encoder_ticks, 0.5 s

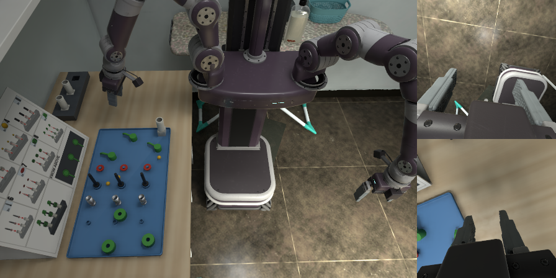R joints 76 3 26 120 -16 19 39, 129 -523 906, -4 -23 -97, -99 16 0, 42. L joints 26 42 20 88 1 30 -27, 450 372 777, 0 0 -100, 0 -100 0, 94. Torso joints 635. Base. Camera 839 -182 1633, -59 0 -81, -1 100 1
2907,2086,2340,3410,1864,2268,2488,42,2344,2531,2274,3049,2056,2386,1746,94,635,0,0,2048

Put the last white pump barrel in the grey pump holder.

2590,1906,2374,3596,1682,2288,2959,42,2343,2534,2255,3063,2055,2386,1747,94,632,0,0,2048
